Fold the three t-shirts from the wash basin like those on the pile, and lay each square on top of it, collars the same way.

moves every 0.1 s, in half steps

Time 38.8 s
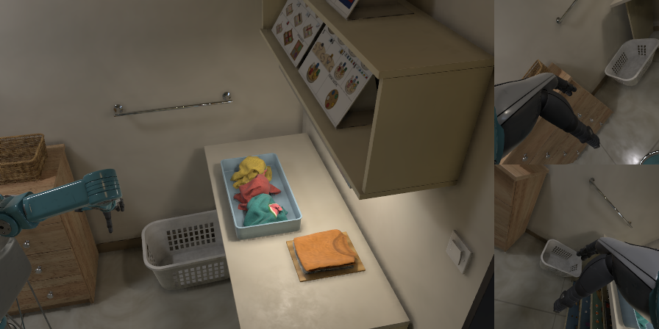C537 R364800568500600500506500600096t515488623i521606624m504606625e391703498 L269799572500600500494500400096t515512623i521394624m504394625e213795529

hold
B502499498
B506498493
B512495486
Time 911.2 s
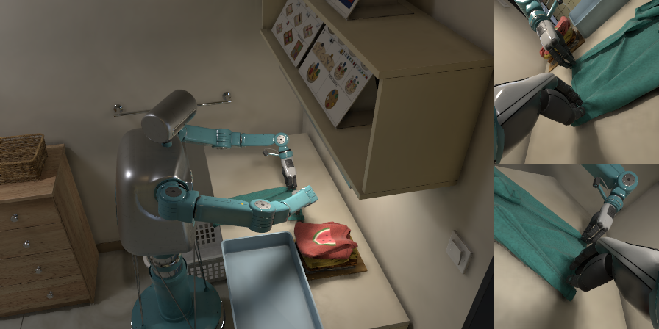C537 R544836613499599511493489599015t515532624i521562625m504562625e504770534 L539838656502600496462504592000t516459622i521444624m505443624e462791689

R499508496506500500500 L501500502497500497500t499512502i500491501m499491501
R499510496504500500500 L500502500495500498500t499515502i500489501m499489501
R499510496503500501500 L500498500490500497500t499515501i500489500
R499510498 L499494498487500494500t500507500i500495500
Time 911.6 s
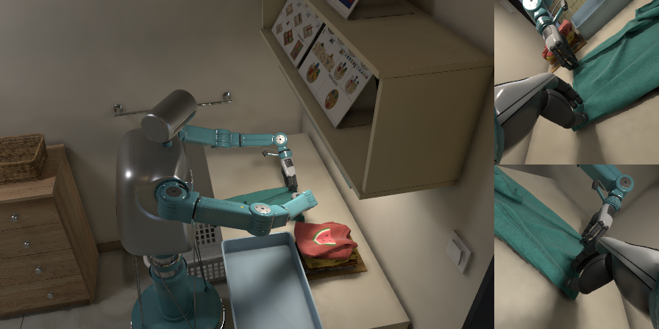C537 R544838612499599514493486599022t515528624i521565625m504566625e503772532 L539838656504600492462509592023t515472624i521434625m504433625e461792690

L500494500490500496500t500502500i500499500
R498504501
L500500500
hold
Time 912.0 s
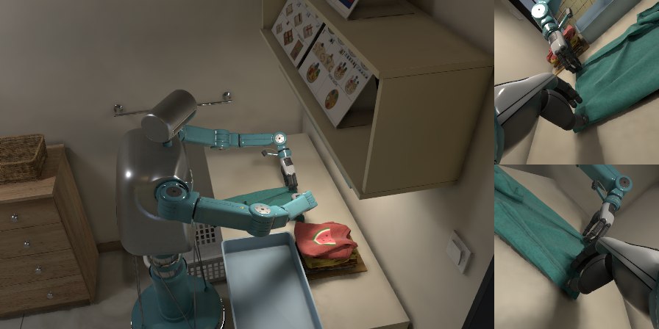C537 R544839612499599514493486599022t515528624i521565625m504566625e503773533 L539837656506599487462514592027t515474624i521433625m504432625e460793690

hold
R500504500
R503506501
R503506501
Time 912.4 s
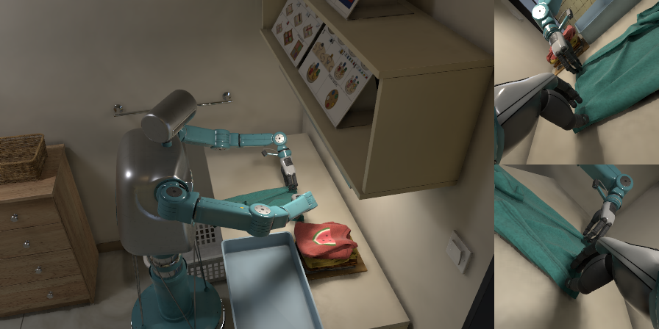C537 R544840612499599514493486599022t515528624i521565625m504566625e503773533 L539837656505599487462514592027t515474624i521433625m504432625e460793690

R501506502
R501504502
hold
hold
hold
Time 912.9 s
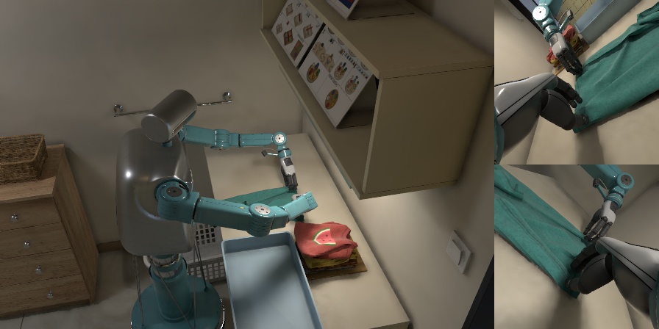C537 R544840612499599514493486599022t515528624i521565625m504566625e503774534 L539837656505599487462514592027t515474624i521433625m504432625e460793690

L500504500
L500508500
L500510500
L500508500
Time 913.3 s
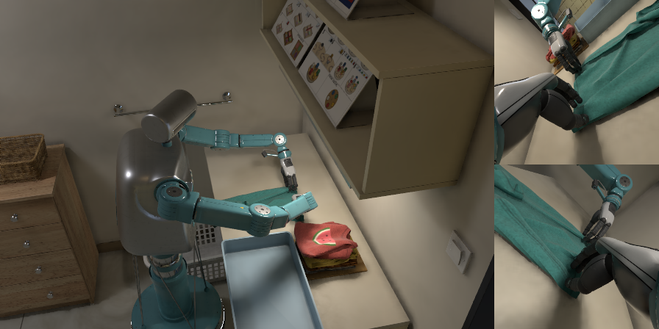C537 R544840612499599514493486599022t515528624i521565625m504566625e503774534 L539839656505599487462514592027t515474624i521433625m504432625e460794690

L500508500
Rt500499501 L500508500500502500500
hold
hold
L500500500
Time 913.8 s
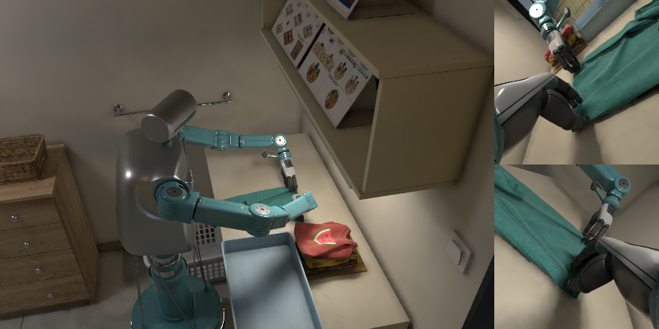C537 R544840612499599514493486599023t515528625i521565625m504566625e503774534 L539840656505599487463514592026t515474624i521433625m504432625e461794689

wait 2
Rt500503499m500499500 Lt500497500i500502500m500501500
Rt501508498i500498499m500498499 Lt501491498i500506499m501503499
R501500502t500504500i500499501m500498500 L501500497t501485496i500510497m501506498
Rt500504500i500497501m500495500 Lt501484495i500510497m500506498
R499500503 Lm500505499
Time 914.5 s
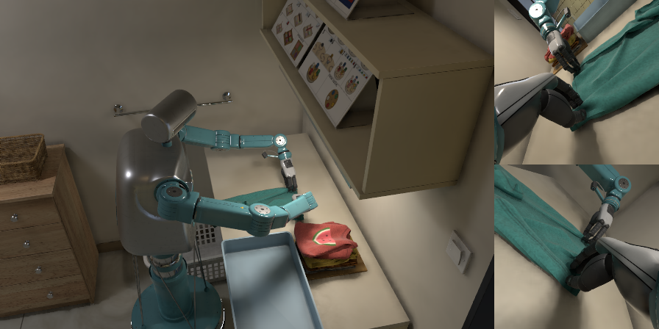C537 R544840613499599514493486599016t515533624i521564626m504563625e503774534 L539840656505599487463514592007t516461621i521442623m504437624e461794689

R499500503t500504500i500494500m500495500 L502500499
Rt500501500i500497500m500499500 L501500497t500496499i500503499m500502499
Rt500508498i499493498m500498499 L501500497t500496499i500504499
R501500502t501514495i499490496m500495498 L501500497t500495499m500502500
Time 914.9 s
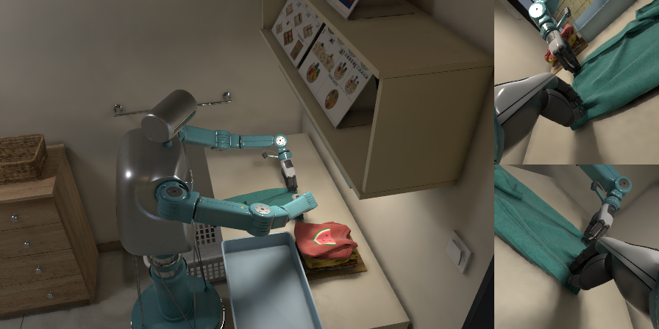C537 R544840613499599514493486599008t515536624i521559626m504559625e503774534 L540840655505599487463514592002t516458620i521443623m504440623e461794689

Rt501517494i499489496m500494498 Li499505499m500502500
R499500503 L499498498t501495499
Rt501507497 Lt501494498i499506498m500503499
Ri500494498 Lt501493498i500507498m500503500
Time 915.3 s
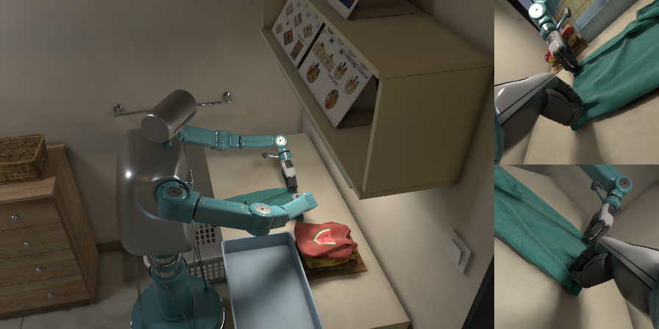C537 R544840613499599514493486599000t515546621i520553624m504554623e503774534 L540840655505599487463514592001t516458621i520443624m504442623e461794689

Rt502507498m500498500
hold
Ri500493498 Lt501492497m500503499
Rt502508497m501498499 Li500508498
Ri499492497
Rm500497499
Lt500491497i499508497m500503499
hold
